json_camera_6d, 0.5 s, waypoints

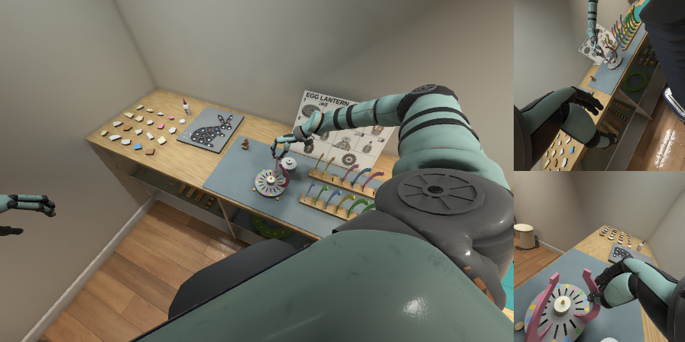R 87 -60 718, -22 82 53, -89 -40 24, 8, tips 12 30 105, 18 50 106, 3 51 105. L -497 111 380, 1 56 83, -71 59 -39, 46, tips 12 -10 104, 18 -69 106, 3 -69 106. Base. Head -25 55. Camera 710, 0 -57 -82
{"right": {"position": [0.087, -0.060, 0.718], "rotation": [-0.407, 0.413, -0.815, -0.885, -0.398, 0.241], "gripper": 0.008, "thumb": [0.012, 0.030, 0.105], "index": [0.018, 0.050, 0.106], "middle": [0.003, 0.051, 0.105]}, "left": {"position": [-0.497, 0.111, 0.380], "rotation": [0.708, 0.578, -0.406, -0.706, 0.590, -0.392], "gripper": 0.046, "thumb": [0.012, -0.010, 0.104], "index": [0.018, -0.069, 0.106], "middle": [0.003, -0.069, 0.106]}, "base": [0.000, 0.000, 0.000], "head": [-0.438, 0.959]}

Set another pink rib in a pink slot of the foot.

{"right": {"position": [0.114, -0.112, 0.683], "rotation": [-0.407, 0.413, -0.815, -0.885, -0.398, 0.241], "gripper": 0.016, "thumb": [0.012, 0.025, 0.104], "index": [0.018, 0.053, 0.105], "middle": [0.003, 0.054, 0.105]}, "left": {"position": [-0.497, 0.111, 0.380], "rotation": [0.708, 0.578, -0.406, -0.706, 0.589, -0.393], "gripper": 0.046, "thumb": [0.013, -0.010, 0.104], "index": [0.018, -0.069, 0.106], "middle": [0.003, -0.069, 0.106]}, "base": [0.000, 0.000, 0.000], "head": [-0.437, 0.959]}
